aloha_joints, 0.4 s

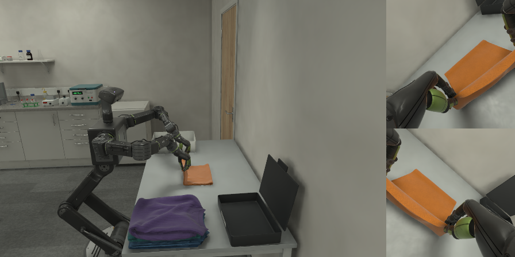R joints 99 38 -102 112 59 -71 78, 502 -109 112, -3 0 -100, 100 7 -3, 1, tips 16 38 126, 22 53 127, 6 54 126, -13 47 122, -28 49 109. L joints 99 38 -104 111 60 -69 77, 504 109 110, -4 1 -100, -100 8 4, 0, tips 16 -36 125, 21 -51 126, 8 -50 126, -12 -47 121, -28 -49 109. Torso joints 363. Base. Camera 547 -1640 852, 1 95 -30, 100 -2 -2
[1.736, 0.667, -1.808, 1.944, 1.046, -1.209, 1.339, 0.00, 0.016, -0.036, 0.125, 0.021, -0.051, 0.126, 0.008, -0.050, 0.126, -0.012, -0.047, 0.121, -0.028, -0.049, 0.109, 1.722, 0.671, -1.785, 1.958, 1.031, -1.231, 1.355, 0.01, 0.016, 0.038, 0.126, 0.022, 0.053, 0.127, 0.006, 0.054, 0.126, -0.013, 0.047, 0.122, -0.028, 0.049, 0.109, 0.363, 0.000, 0.000, 0.000]

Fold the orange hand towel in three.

[1.714, 0.577, -1.805, 1.681, 1.161, -1.139, 1.158, 0.00, 0.020, -0.079, 0.102, 0.019, -0.028, 0.114, 0.005, -0.038, 0.119, -0.012, -0.047, 0.121, -0.028, -0.050, 0.109, 1.692, 0.582, -1.768, 1.689, 1.142, -1.167, 1.165, 0.00, 0.020, 0.081, 0.102, 0.019, 0.028, 0.114, 0.005, 0.041, 0.119, -0.013, 0.048, 0.122, -0.028, 0.050, 0.109, 0.365, 0.000, 0.000, 0.000]
